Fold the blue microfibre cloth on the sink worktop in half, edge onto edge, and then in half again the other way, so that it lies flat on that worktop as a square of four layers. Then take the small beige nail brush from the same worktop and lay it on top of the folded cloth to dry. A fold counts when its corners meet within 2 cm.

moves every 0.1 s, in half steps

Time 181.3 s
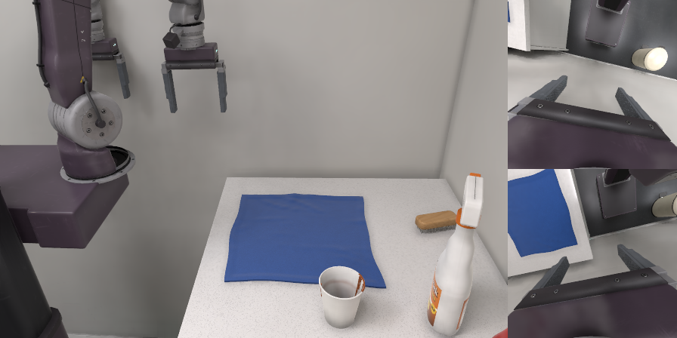C529 R464588482500600500401500511110e423497438 L395590521500600500401500511110e353511474

R498498499500500500493 L498498499500500500493
R520506497499490497500 L519506490497492497500
R554520493495476496486 L550520476490478492486
R578530491493468495500 L573528465487468489500
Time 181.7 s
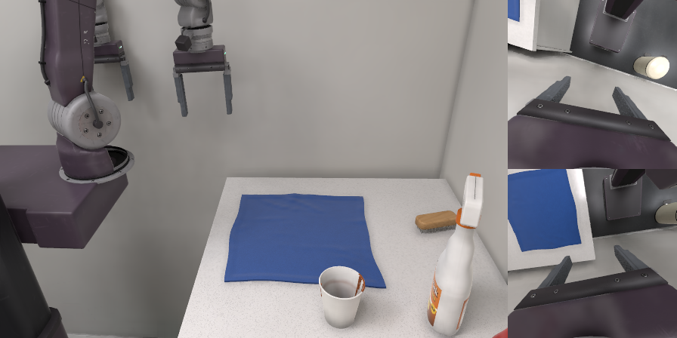C529 R471591481501600498400501499096e426498441 L402593518504600496400504500096e355513475

R587534490492464493493 L584532465485464488493
R589534491493462491500 L584532463484464485500
R587534490491460490492 L581532462484462485492
R586536487491460490500 L579534461484462485500
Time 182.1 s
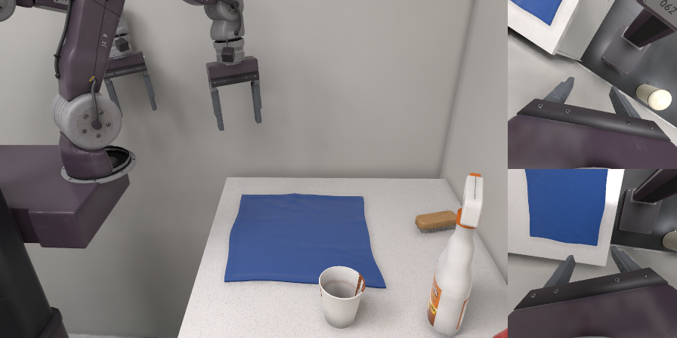C529 R491599479507600493404505471081e438502448 L420600510514598487404510472081e363519477

R588536488491460490492 L581536462483460483492
R590538489491458490500 L583536461483460483500
R590540489492456488492 L585538461483458483492
R592544490492454488500 L585540461481456482500
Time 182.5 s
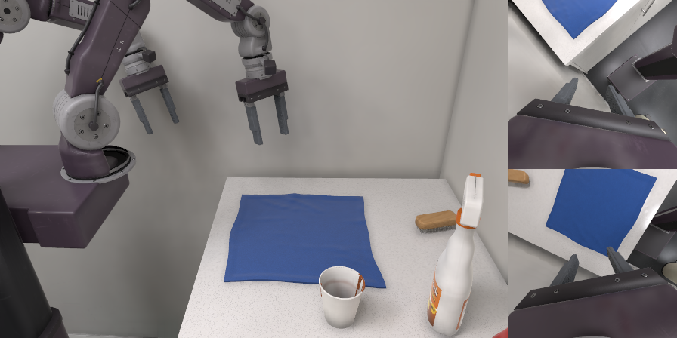C529 R510608477515598490418507443065e450508453 L438609502529594481419514444065e369525478

R592544490492454488490 L585542461481456482490
R592544490491452490500 L584544459481454482500
R592546488492452488494 L584544459481452482494
R590548487492454488500 L585546461481454482500
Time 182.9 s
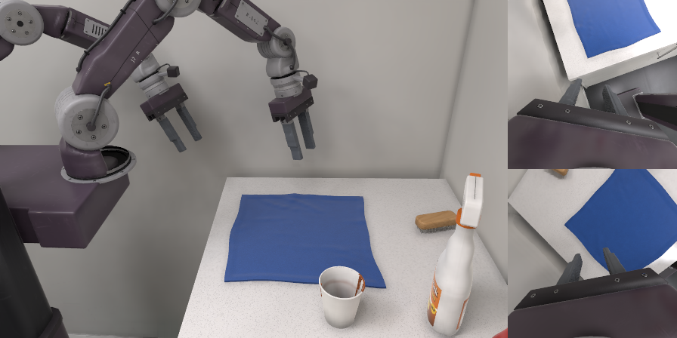C529 R530618474524597490442506418049e462518456 L457618494546587481444512418049e375531476

R590550489492458488496 L584548463485460484496
R589550491493462491500 L580548464486464486500
R585552491493466491495 L578548463488468487495
R580552492495470492500 L575550464488470487500
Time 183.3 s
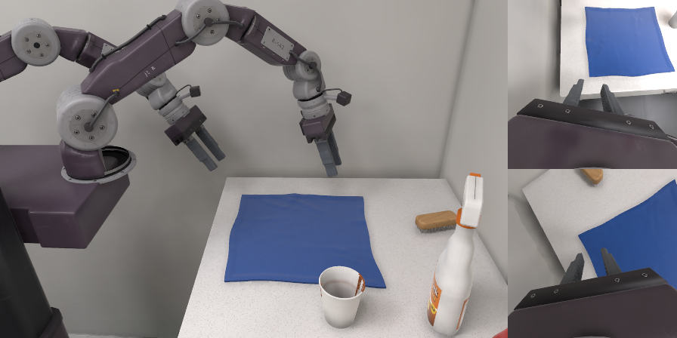C529 R548630472531595492466503406040e474531457 L474629486557581485467507406040e383541472

R578552491495472492496 L572552467490472488496
R574552491495472492500 L569550470490472488500
R569552492495472492500 L564550471490472488500
R550536493496478494500 L546536479493480491500
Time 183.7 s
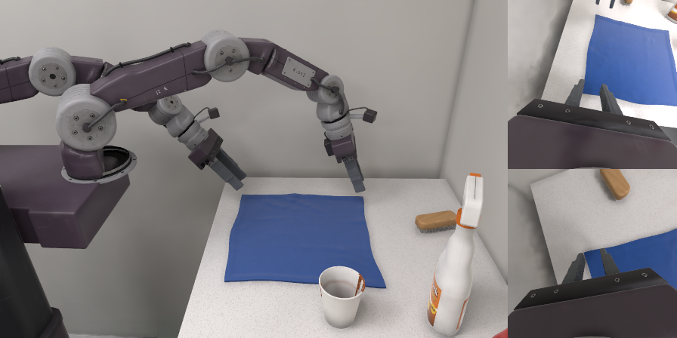C529 R563641471535593495486500401036e483549456 L488641480565576491486500401036e391556467

R523516496 L521514489
hold
hold
hold
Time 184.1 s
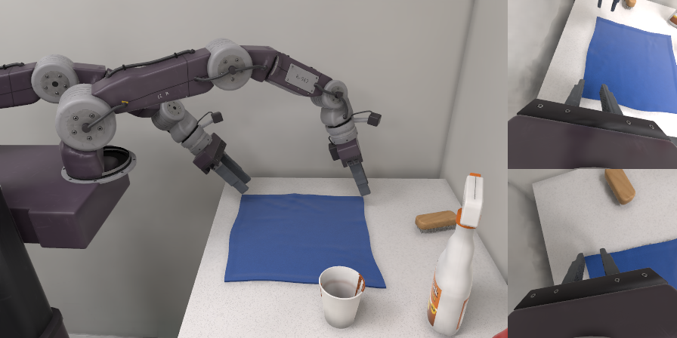C529 R565642470536593495488500401036e484553455 L490641479566575492488500401036e392559466

R498498499501500498500
hold
L496500499
R496496499 L494498498
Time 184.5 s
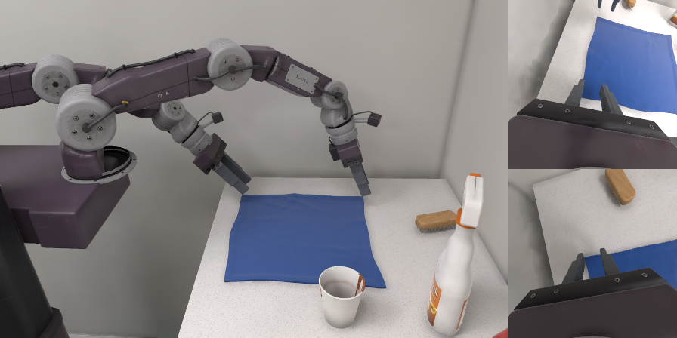C529 R565642470537593496488500401036e484553455 L490642479566575492488500401036e392560466

hold
hold
hold
R493520502500498500500 L494520500500498500500
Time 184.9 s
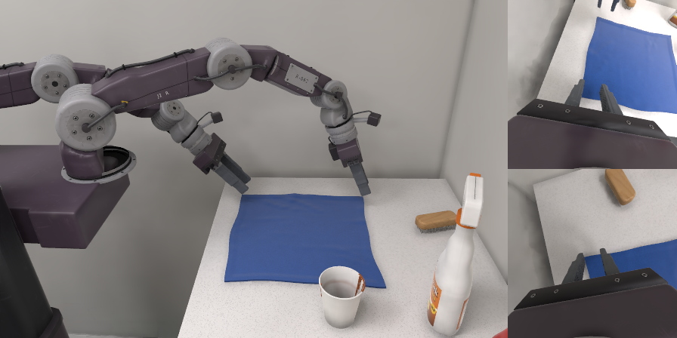C529 R565642471537593496488500401036e484553455 L490642479566575492488500401036e392559466

R489540502 L492542499
R490544503 L492544499
R496534500 L496534499
R496524499 L496526499
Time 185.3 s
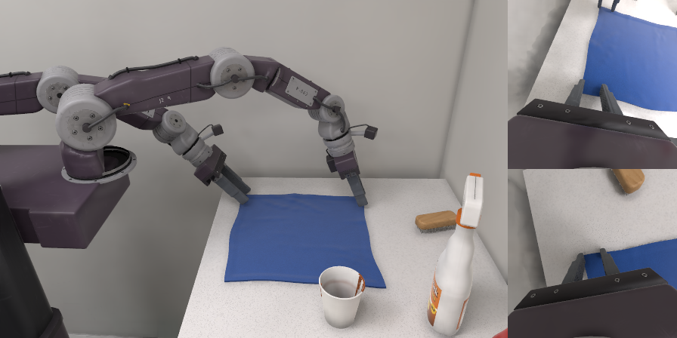C529 R564651471537593496489500401036e485558456 L489650479566575492489500401036e392566466

R496516499 L494518498
L494512498
R496512499
L494512498499500502500
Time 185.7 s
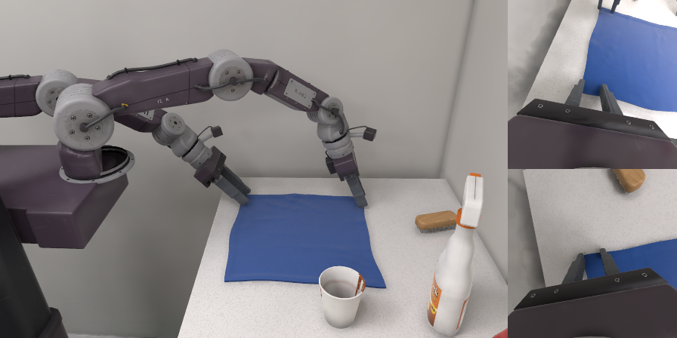C529 R564651471538592496489500401036e485559456 L489651479567574493489500401036e392568466

hold
hold
hold
R496508492499500502490 L494510493499500502490
R496506488499500502490 L494508487499500502490
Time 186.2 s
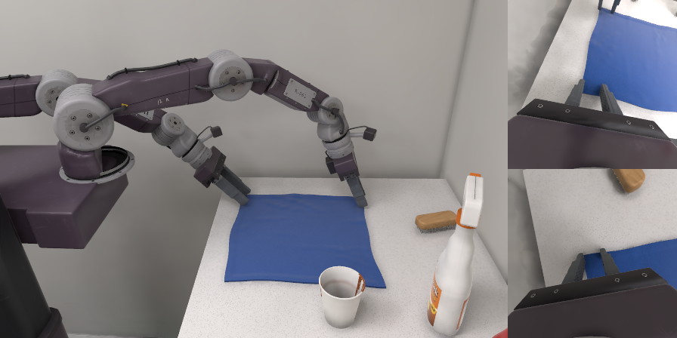C529 R564651471538593496489500401028e485559456 L489651479567573493489500401036e392567466

R495506485501500503490 L494506483501500503490
R496506483501500503490 L492506482501500503490
R496506483500500500491 L492506482499500502490
R495506485500500500492 L492506486499500502492
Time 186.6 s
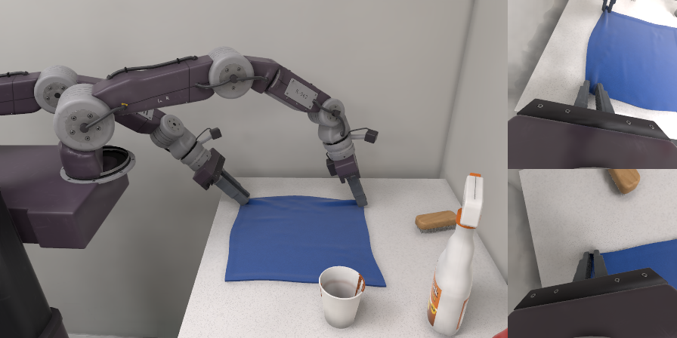C529 R564651468538593497489501401010e485557454 L489650476567574493490500401016e393565465

R495506490499500502495 L493506489499502502492
R496502494 L496504494499502502495
R493482502 L500484500
R491464507 L502466505
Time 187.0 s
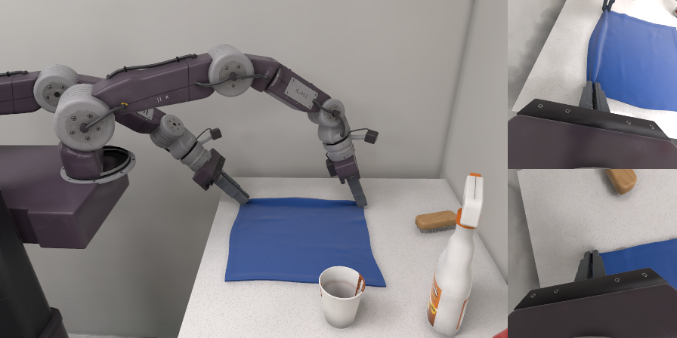C529 R563650467537593497489501401005e485555453 L489650476567574493489500401005e393564464

R493468506 L500468506
R493484502
L496496499500500500490
L496498499
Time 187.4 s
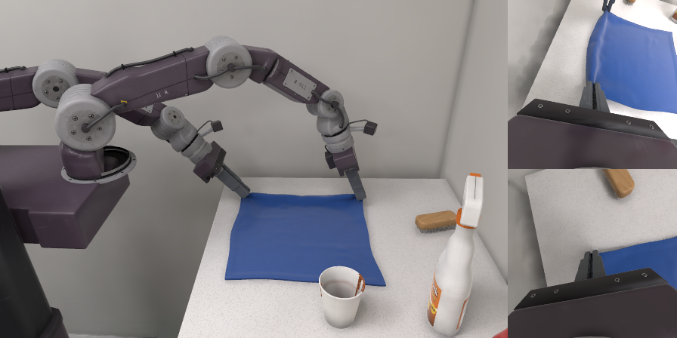C529 R563646468537593496489500401005e484552454 L490646476566574492489500401004e392562465

hold
hold
hold
R494496498 L494496498
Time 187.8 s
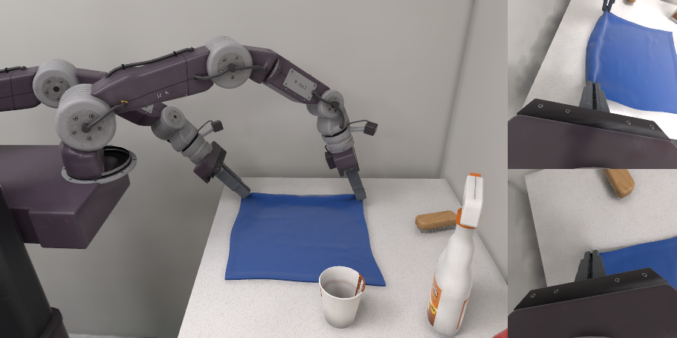C529 R563646468537593496489500401005e484552454 L490646476566574492489500401004e392562465

hold
hold
R496498499
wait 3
R496472511503500499500 L498474510507496498500
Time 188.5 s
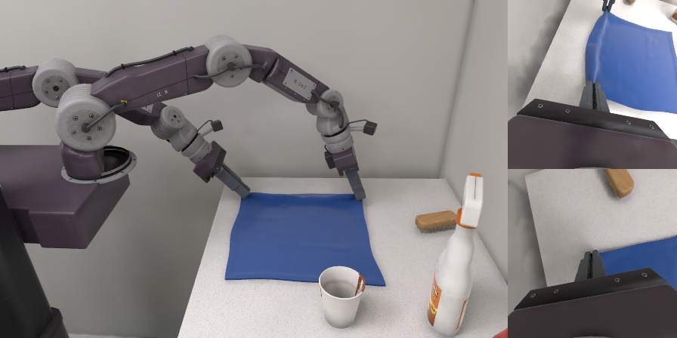C529 R562646468537593497489501401005e484551454 L490645477566574493489500401004e392561465

R495444526507498498500 L502448524511494498500
R495428537510498497500 L502434535516494497500
R495428543511498498500 L503432542518494498500
R500426551513498499500 L505428549520492497500
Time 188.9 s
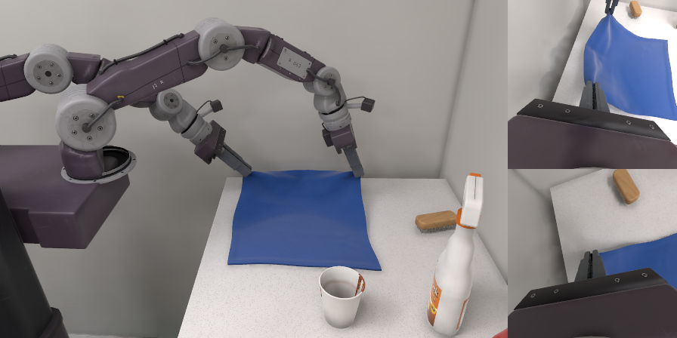C529 R562631477539592504491508401005e481543455 L492631485568573504493512401004e391553464

R502426558513496499500 L504428557521492495500
R504430563513496499500 L504432563521492495500
R503436567513498499500 L504438568520490497500
R504444570513498499500 L504444570520490497500
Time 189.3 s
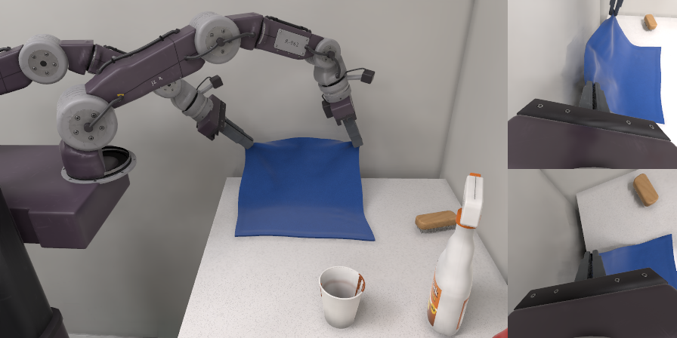C529 R563617491539591513492517402005e479540458 L494618498569570519500526404004e389548465

R503452565513498499490 L503450565518492496500
R500470540509498499500 L502468541512496496500
hold
hold
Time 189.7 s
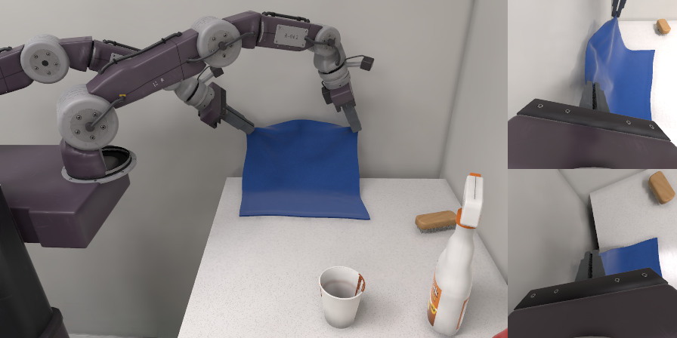C529 R564613498539590518494522403004e479543460 L495612506570567525503533406004e389549467

R497498497
hold
hold
hold
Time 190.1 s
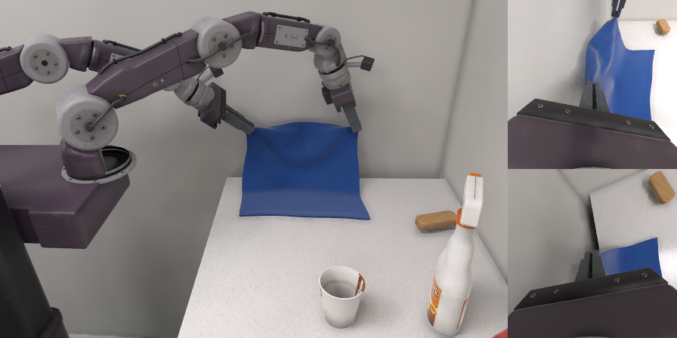C529 R564613498539590518494522403004e479543460 L495612505570567525503533406004e389549467

hold
R500518472497500503500 L489520477496502505500
R503540446495500507500 L485542456490504509500
R503554430495502509500 L484554441488506510500
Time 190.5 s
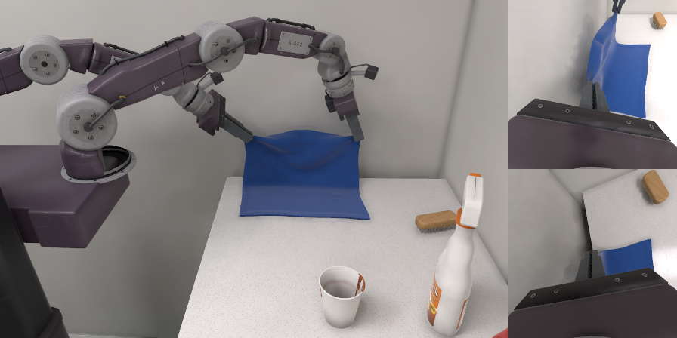C529 R565618491536592516493520402004e480545458 L493618500567571521500529404004e389549466

R498558426492502510500 L485556432485508511500
R491556426492502510500 L486558429485508511500
R487556427492502510500 L486558429488508510500
R487556431493502508500 L487558431488506508500
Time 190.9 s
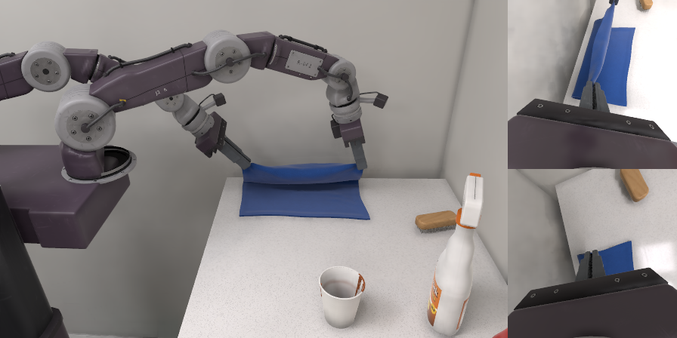C529 R564631476530595511490514402004e484549453 L491631485562577511493519402004e391552462

R488556436493500508500 L488558436488506508500
R489558445493500508500 L491558445488506508500
R492554454493502506500 L492556454489504507500
R493550463494502504500 L493550463492504505500
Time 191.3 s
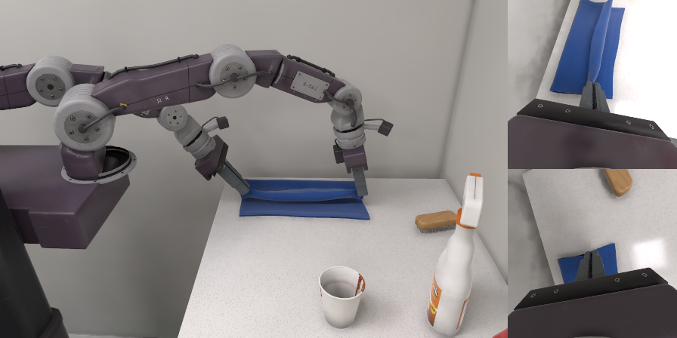C529 R563644465525597507489510401004e486555448 L490644474558581503489511401004e394558459

R492542469497500503518 L492542471494504504518
R494524483497500501500 L494524483
R496506494
hold
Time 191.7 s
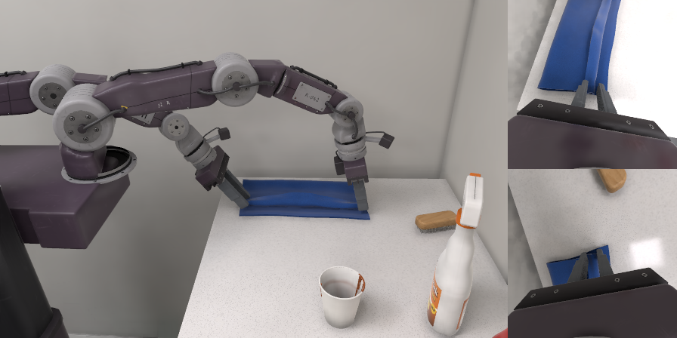C529 R562648462524597505489508401022e487558447 L489648471557582501487510401022e394563458

R496496500500500500524 L496498500498500499524
R494494498 L496494499
R496486494500500500506 L496486494500500500506
R495468490 L495468490
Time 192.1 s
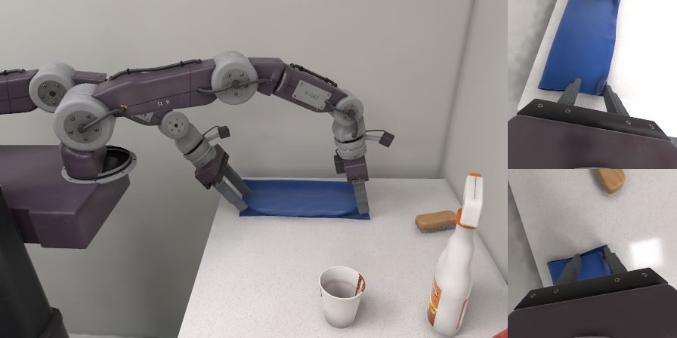C529 R562647461523597505489508401052e487557447 L489647470557582500488509401052e394562458

R491450490500504500500 L489452489
R464440499501520503500 L466440500500500506500
R436440510502536505496 L442434512500500513503
R416450520504546508500 L425432523499500515500
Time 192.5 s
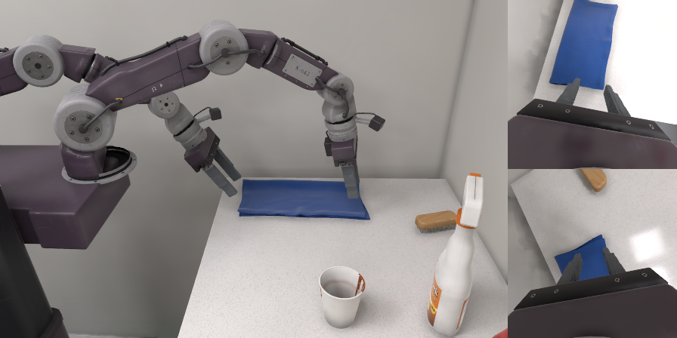C529 R554635462522597503471509405048e483543447 L481634471553585500487509401055e391547458

R409466521505552508500 L417432527498500516500
R415484521505554510500 L415432526499500519500
R422496520505556510500 L413434527500500522500
R426502521505556510500 L413436527500500522500
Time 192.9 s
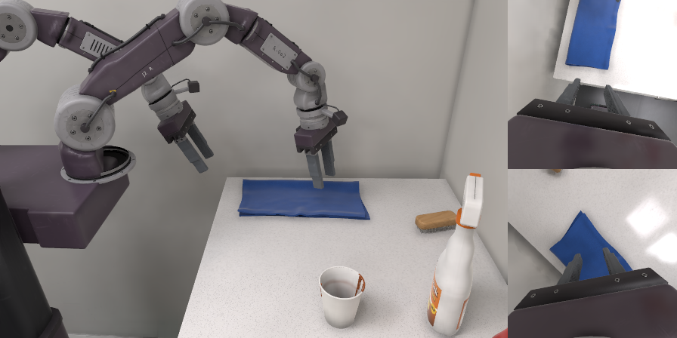C529 R537632467517599499436510424048e475530451 L464620477542591500486507401055e382530460

R423502522505556510497 L410438528499498521505
R419502523505556510500 L408438529499498519500
R415504526507556509496 L407440531499498519503
R414508530507556509500 L405440531499500519500
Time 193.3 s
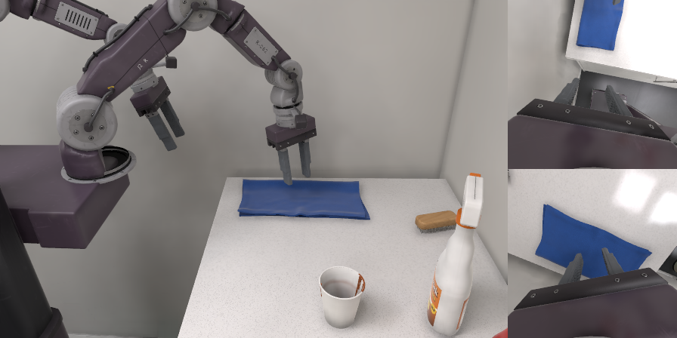C529 R520633472510599498410508457044e469524454 L445607483531595500487504401059e371518461

R412512529505556510500 L407442531499500519500
R410518528505554510500 L407444531499500519500
R411520531505552508500 L407444531500500517500
R411522531505550508500 L404444532500498517500
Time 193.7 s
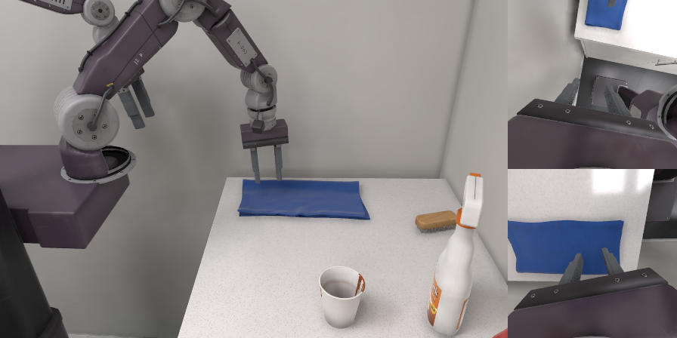C529 R502637479504600498400504495044e464520459 L427595490520598500486503401058e360509461

R419522527505546508503 L404444532500498517500
R447514516504528506500 L403446532500500517504
R479506505503510503500 L405446531501500515500
R496500500501502503495 L405448531501500515500
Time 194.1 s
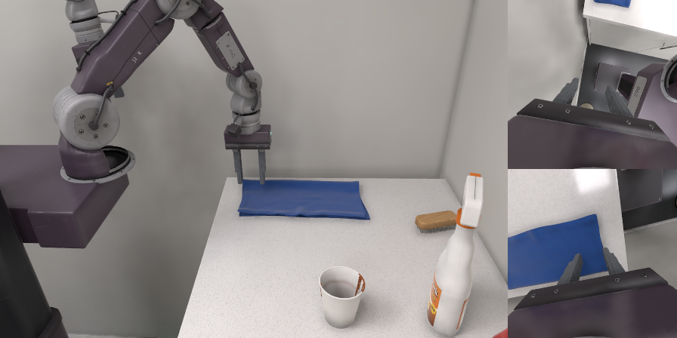C529 R493640482501600500401501513047e461520461 L407583497510599500487502401062e350504460

L404448532500500517500
L404448534501498515500
L409452532500498513500
R498498499 L440470518498500510500
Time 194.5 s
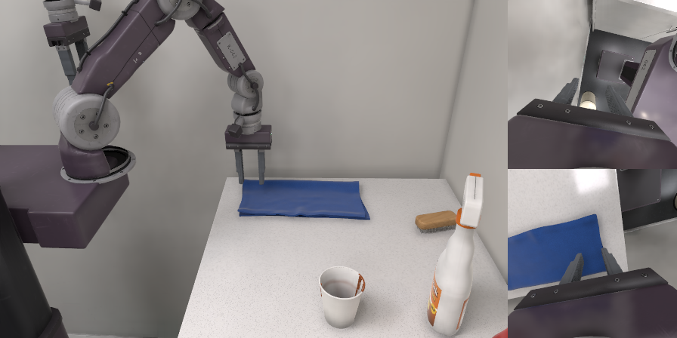C529 R493640482500600500401500513042e462520461 L389574503502600500487500401062e342501459

L474488507500500506503
hold
hold
L499498497500500500496
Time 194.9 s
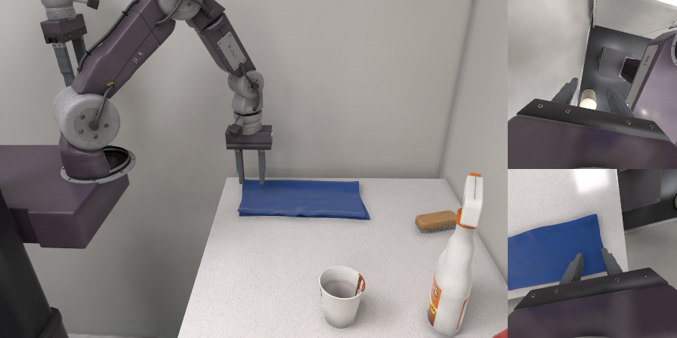C529 R494640482500600500401500513042e462520461 L388573504500600500487500401065e342501459

L496498499
hold
hold
hold
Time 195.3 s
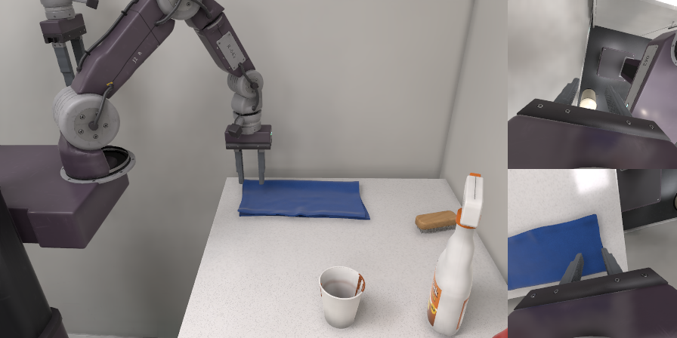C529 R493640482500600500401500513042e462520461 L387573504500600500487500401059e342501459

hold
hold
hold
L498500499
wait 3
